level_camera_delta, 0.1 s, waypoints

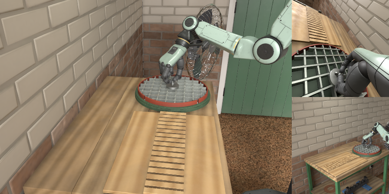R 113 466 1083, 1 100 0, -81 0 -59, 1, tips 21 42 128, 25 70 130, 8 54 77, -13 51 68. Base. Camera 514, 0 44 90, 100 1 0

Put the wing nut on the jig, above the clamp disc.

R501502500500523500501t502505498i501495498m500500500r500500500 B500500500
